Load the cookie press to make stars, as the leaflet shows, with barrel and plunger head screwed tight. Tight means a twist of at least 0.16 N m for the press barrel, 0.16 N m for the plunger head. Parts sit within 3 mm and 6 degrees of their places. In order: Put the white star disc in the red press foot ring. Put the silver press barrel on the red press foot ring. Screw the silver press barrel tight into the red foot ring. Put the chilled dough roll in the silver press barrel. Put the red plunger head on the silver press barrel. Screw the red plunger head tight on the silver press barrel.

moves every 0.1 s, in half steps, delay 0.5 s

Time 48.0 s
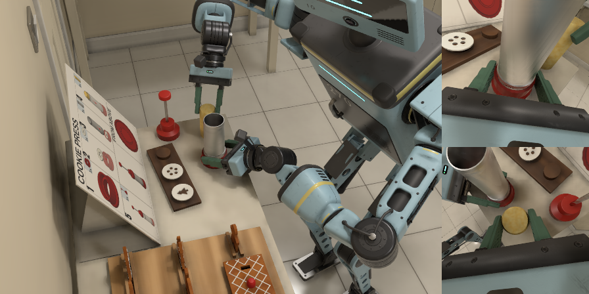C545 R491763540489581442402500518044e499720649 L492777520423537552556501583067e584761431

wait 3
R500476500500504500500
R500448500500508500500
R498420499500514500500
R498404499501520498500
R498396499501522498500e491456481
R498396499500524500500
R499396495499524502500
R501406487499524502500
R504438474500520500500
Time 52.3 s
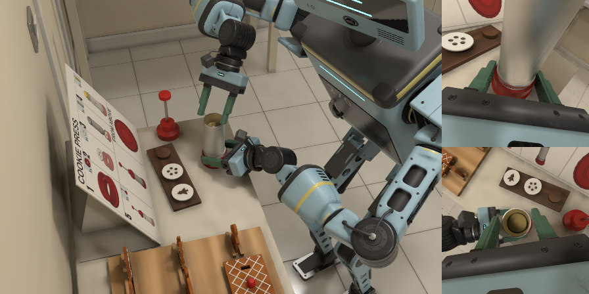C545 R494746516470581449414500551056e485704617 L492777520423537552556501583067e584761431

R468496527538424527500
R468500527539422525500e502498508
R468502527537418524500e503494506
R467500529535416523500
R466500531533414519500
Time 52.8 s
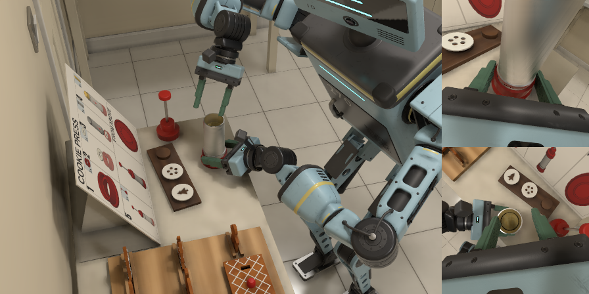C545 R490741519474585455404480519056e486700619 L492777520423537552556501583067e584761431

R467502529532412517500
R467502529530410516500
R465502528528410512500e497504494
R464502530527410509500e498498492
R466502531526406506500e498498492
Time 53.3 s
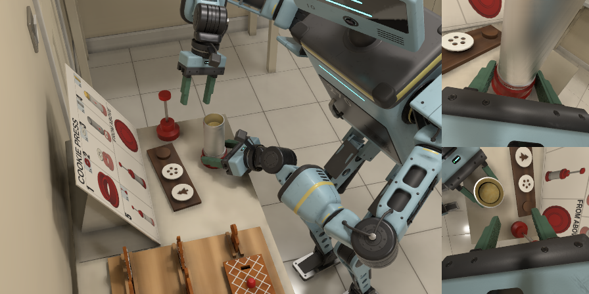C545 R481741527482593469426467442056e486701621 L492777520423537552556501583067e584761431

R466500531523404504500
R464500530522402502500
R467500529520408498500
R472502523516426496500
R481502517511450497500
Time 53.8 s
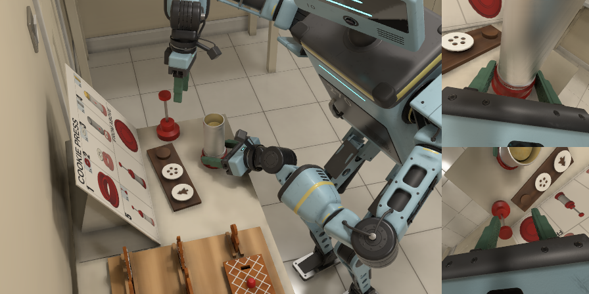C545 R472741535491598484499484401056e486702619 L492777520423537552556501583067e584761432

R491500507505474499500
hold
R500500500
hold
hold
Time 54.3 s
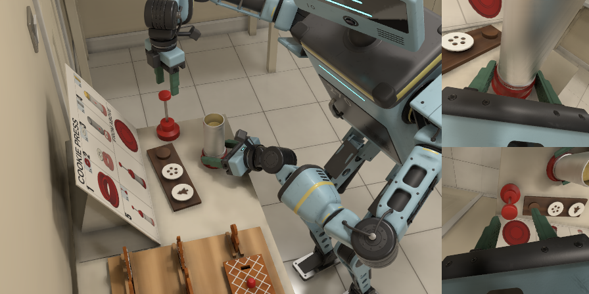C545 R463741543500600499569499428056e484704616 L492777520423537552556501583067e584761431

hold
hold
R502500501
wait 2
R497518501e501500505
R494538503500500500494
R494550503
